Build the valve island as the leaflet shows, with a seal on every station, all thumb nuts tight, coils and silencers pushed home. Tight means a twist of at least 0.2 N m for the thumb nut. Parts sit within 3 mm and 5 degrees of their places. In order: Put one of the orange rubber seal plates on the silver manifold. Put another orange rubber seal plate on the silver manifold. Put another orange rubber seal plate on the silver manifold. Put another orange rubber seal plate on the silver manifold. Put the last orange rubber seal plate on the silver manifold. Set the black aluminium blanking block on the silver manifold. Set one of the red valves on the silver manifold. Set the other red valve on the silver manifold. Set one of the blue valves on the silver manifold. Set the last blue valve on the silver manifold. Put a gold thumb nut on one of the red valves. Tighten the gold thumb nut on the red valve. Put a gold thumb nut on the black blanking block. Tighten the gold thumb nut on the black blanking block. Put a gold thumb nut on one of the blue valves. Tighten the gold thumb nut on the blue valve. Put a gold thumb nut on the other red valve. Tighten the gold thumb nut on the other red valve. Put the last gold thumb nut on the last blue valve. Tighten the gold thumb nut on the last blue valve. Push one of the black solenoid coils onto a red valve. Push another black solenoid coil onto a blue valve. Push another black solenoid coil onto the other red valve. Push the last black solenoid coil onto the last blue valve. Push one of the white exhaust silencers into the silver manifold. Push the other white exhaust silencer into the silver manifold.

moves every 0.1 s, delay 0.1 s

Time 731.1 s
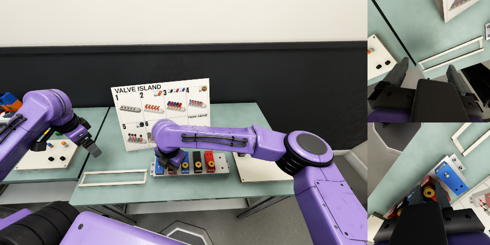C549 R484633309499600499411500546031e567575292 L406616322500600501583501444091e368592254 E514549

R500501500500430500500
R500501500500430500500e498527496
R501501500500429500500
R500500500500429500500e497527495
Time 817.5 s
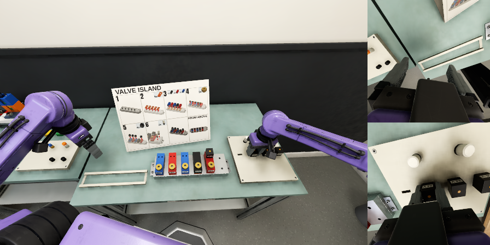C549 R577645333501600501600499501031e616567262 L406617322500600501583501444091e368593254 E514549

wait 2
R500499500
R500497500
R500493500
R500487499
R500477500
R499469500e501489495
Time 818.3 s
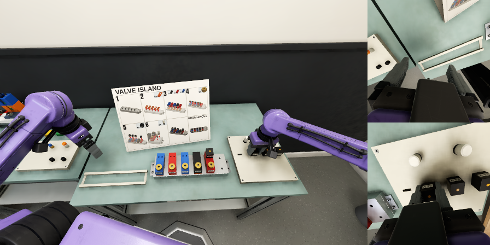C549 R577643333501600501600499501031e616566261 L406617322500600501583501444091e368593254 E514549

R497465500
R493465499
R481466497
R468468495
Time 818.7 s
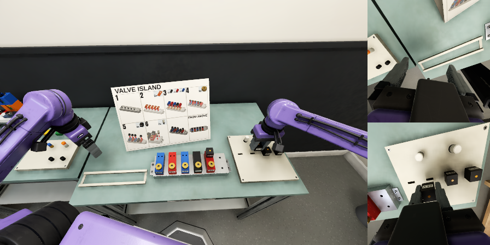C549 R575630333501600501600499501031e616559260 L406616322500600501583501444091e367592254 E514549

R453471492499501500500e486482513
R442474490
R436479490
R435484491500501500500e473484523
